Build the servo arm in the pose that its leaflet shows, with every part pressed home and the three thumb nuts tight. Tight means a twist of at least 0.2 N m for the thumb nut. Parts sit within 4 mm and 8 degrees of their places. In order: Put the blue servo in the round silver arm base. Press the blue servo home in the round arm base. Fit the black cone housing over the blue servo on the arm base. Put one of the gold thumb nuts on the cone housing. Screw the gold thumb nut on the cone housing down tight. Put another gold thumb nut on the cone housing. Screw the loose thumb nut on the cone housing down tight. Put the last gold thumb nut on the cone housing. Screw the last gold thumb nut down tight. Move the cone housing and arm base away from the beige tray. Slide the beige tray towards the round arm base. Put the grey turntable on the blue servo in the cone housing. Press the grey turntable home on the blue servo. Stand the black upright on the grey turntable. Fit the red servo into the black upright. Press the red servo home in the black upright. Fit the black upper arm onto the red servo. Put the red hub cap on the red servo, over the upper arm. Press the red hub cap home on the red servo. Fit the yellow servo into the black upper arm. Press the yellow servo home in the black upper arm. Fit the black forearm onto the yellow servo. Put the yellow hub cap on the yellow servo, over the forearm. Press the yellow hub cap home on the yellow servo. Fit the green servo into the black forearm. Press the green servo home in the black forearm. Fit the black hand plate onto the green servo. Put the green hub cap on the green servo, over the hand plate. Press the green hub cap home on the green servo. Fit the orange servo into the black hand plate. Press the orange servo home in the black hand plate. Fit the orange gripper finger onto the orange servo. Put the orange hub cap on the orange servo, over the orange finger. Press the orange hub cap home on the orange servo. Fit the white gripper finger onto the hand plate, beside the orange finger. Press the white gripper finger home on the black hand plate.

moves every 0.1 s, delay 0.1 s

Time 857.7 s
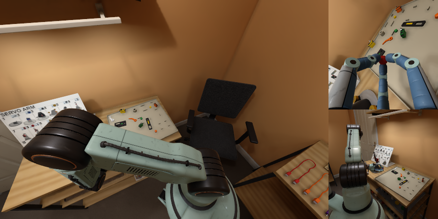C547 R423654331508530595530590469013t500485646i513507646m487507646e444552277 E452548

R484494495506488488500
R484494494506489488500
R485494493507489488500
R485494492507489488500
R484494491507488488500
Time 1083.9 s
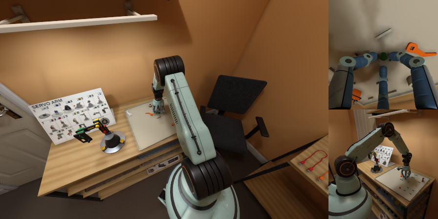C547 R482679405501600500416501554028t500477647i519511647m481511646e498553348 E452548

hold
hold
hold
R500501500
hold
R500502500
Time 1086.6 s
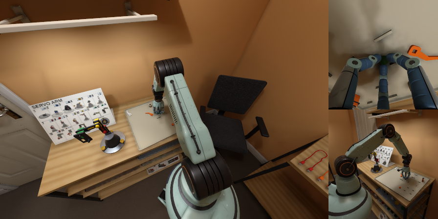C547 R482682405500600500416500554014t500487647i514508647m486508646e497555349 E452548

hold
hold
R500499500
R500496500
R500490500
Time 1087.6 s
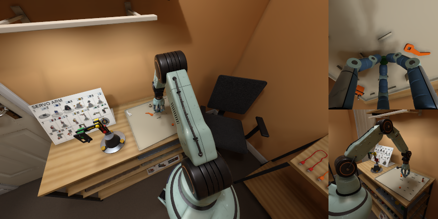C547 R484672401500600500416500553013t500487646i513508646m487508646e499547345 E452548

R510490466498497498500
R507495465497493497500
R501499468495490495500
R496502472494488494500
R492504475494486494500
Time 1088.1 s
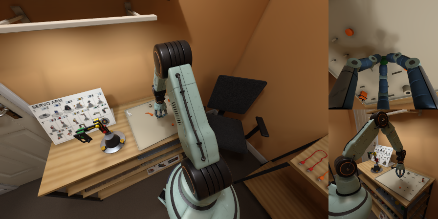C547 R487668384506600496410507543013t500487646i513508646m487508646e499537336 E452548

R492504475493485493500
R492503476493485493500
R493503477494484493500
R495502478495485492500
R497500479495485492500
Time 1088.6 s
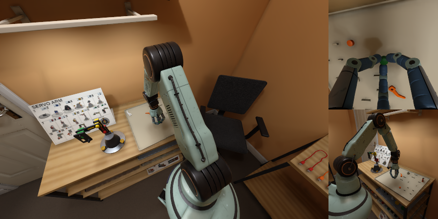C547 R484670370521597488404522514013t500487646i513508646m487508646e492537333 E452548

R497500480495485492500m509496496
R497500481495485492500
R498499482495484492500
R499498483495484492500
R499497485496485491500
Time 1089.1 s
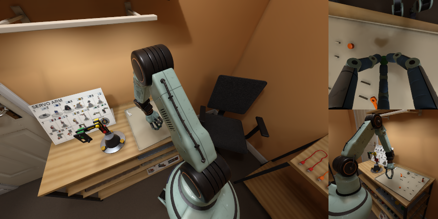C547 R483669360539592488408536483013t500487646i513508647m487508646e484538329 E452548

R499497487497485491500
R499496488497485491500
R500495488497485491500
R499495489497485491500
R498495491497484491500i491496495m508495496
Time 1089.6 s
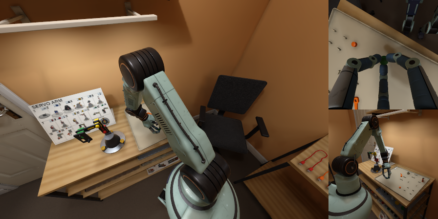C547 R483667353555583497424549456013t500487646i513507647m487508646e477538324 E452548

R498494492498484491500
R498493493499485491500
R497493494499485491500
R497493495499485491500
R496492496499485491500
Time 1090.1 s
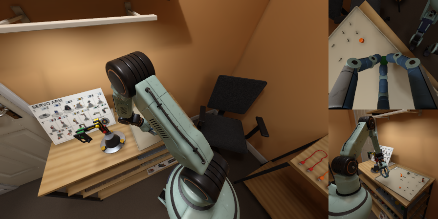C547 R482663350567573512450557435013t500487646i513508646m487508646e471539318 E452548

R495491496500485491500
R493491497501484491500
R491491498501484492500
R490490498501484491500
R490489498501484491500
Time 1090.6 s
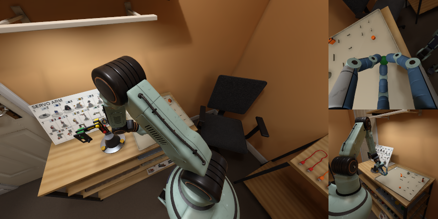C547 R479657349571561534481563425013t500487646i513508646m487508646e465539311 E452548

R489490498502485492500
R488490498503484492500
R486489498503484492500
R484489497503484492500i491497496
R482489497503484492500
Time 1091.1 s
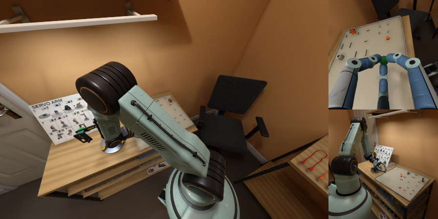C547 R472651349566548557514567427013t500487646i513508646m487508646e460539303 E452548

R482489497504484493500
R481488496504484493500
R480488495504484493500
R479489494505484494500
R478489492505484494500
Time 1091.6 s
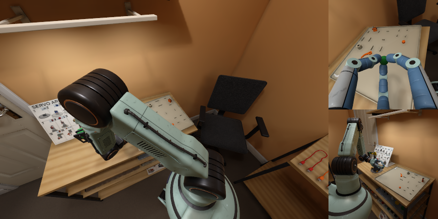C547 R461644347551536578544567441013t500487646i513508646m487508646e457539295 E452548

R477488491505484494500
R476488490505484494500
R475488489506484495500
R475488487506484496500
R475489485506484496500
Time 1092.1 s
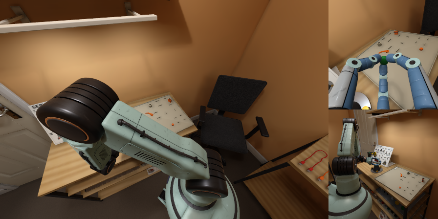C547 R447637342528523593566566464013t500487646i513508646m487508646e454540286 E452548

R474489483506484496500
R474488481506483496500
R475488480506484497500
R474489478507483497500i492496496m509497495
R475489476507483498500
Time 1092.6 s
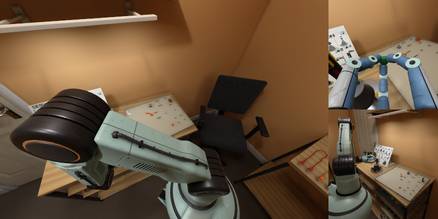C547 R431630332499511599577564494013t500487646i513508646m487508646e453539277 E452548

R476489473506484498500
R475489471506484499500
R473489471506484499500
R471491473506485499500
R466495477505489499500
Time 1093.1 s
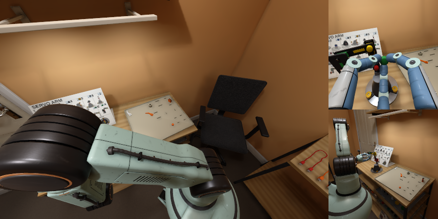C547 R416624317469500595576560524013t500487646i513508646m487509646e453539267 E452548

R461499482503492500500
R458503488
R457505494501498500500t500505498m508495496
R464505500
R474503504
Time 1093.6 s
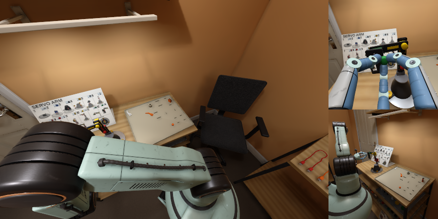C547 R394625310461496592574559534013t500487646i513508646m487508646e449545263 E452548

R486502506
R494500506
hold
R500500501
hold
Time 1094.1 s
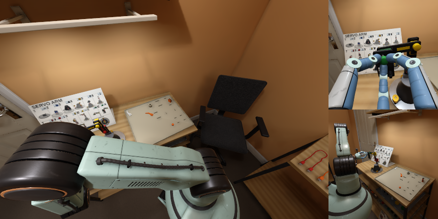C547 R388625312460496592573559534013t500487647i513508646m487508646e447548265 E452548

hold
R499500502500499500500
R498500504
R497500505499499500500
R497500505
hold
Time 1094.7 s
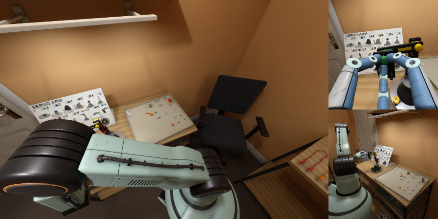C547 R387625314459497591573559535013t500487647i513508646m487508646e447548266 E452548

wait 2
R500499500
R499498500501500500500
hold
R499500501
hold
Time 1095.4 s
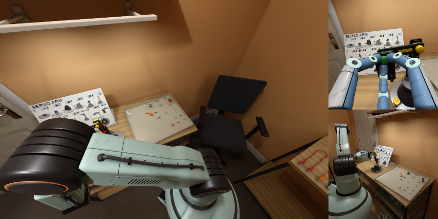C547 R387625314459496591573559535013t500487647i513508646m487508646e447547267 E452548

R499500502
hold
R499500502
R499500502
R499500502t500506497i491497496m507496497
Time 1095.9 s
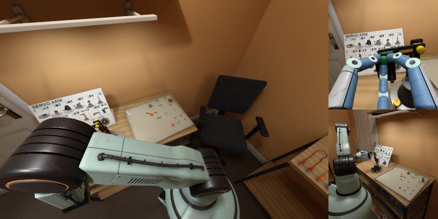C547 R387625315459496591573559535013t500487647i513508646m487508646e447548267 E452548

R499500502
R500500502
R500500502
hold
hold
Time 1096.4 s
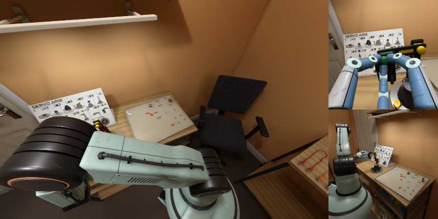C547 R386625316459496591573559535013t500488646i513509646m486508646e447548268 E452548

hold
Rt500503499i496498498m504498498
Rt500499500i499500500m501500500
Rt500498500i502501500m498501500
Rt500496500i504502500m496502500
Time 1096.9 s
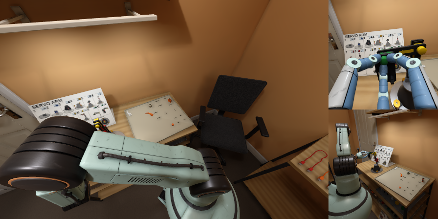C547 R386625316459496591573559535015t500486647i514509647m486509646e447548268 E452548

Rt500493500i505503500m495503500
Ri504501500m496502500
Ri502500500m499500500
hold
R500500499
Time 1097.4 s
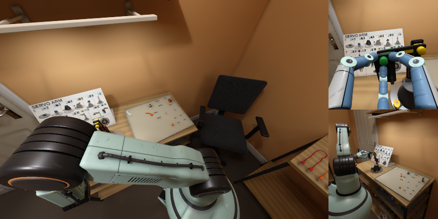C547 R386625316459496591573559535027t500479646i518511646m481511646e447548268 E452548

R501500498
R502500495
R504500490
R506501486
R507501484
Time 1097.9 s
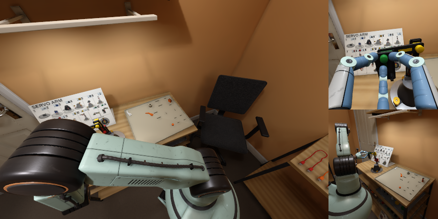C547 R388625313459496591573559535026t500479646i518511646m482511646e447547266 E452548

R507501486
R505500489
R503500493
hold
hold
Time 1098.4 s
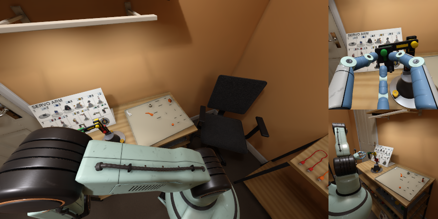C547 R390625307459496591573559535026t500479646i518511646m482511646e447547262 E452548

hold
R501494499t500488500i511506500m489506500
R502487497t500479500i518510500m482510500
R503476494i516509500
R504466492
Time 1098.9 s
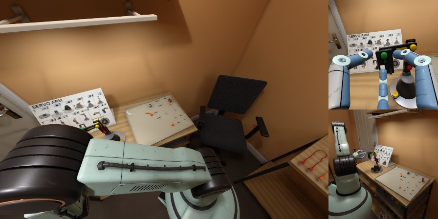C547 R391621306459497591573559535055t500464647i530517647m470517647e449545262 E452548

R505459490
R505458490499501501500
R505464495497503504500
R506475500496504506500
R506487505494506508500
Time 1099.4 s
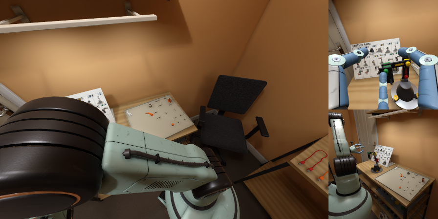C547 R394601302461498592571562532068t500458647i536521646m464521646e461530262 E452548

R506497509492508511500
R506501512491509513500
R506503513491509513500
R506504512491509512500
R507504511492509512500
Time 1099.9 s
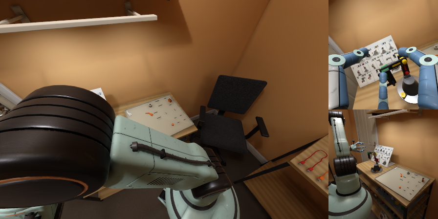C547 R398600307475506597559580511068t500458647i536521646m464521646e464528264 E452548

R507504510492509513500
R506504509492509513500
R506504508492510513500
R506504508493510513500
R506505508493510513500
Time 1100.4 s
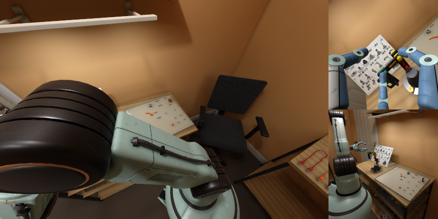C547 R402603313490516598537592489068t500458647i536521646m464521646e464528266 E452548

R506505507493509513500
R506504506493510513500
R506504506494510513500
R505505506494510513500
R504505505494511513500
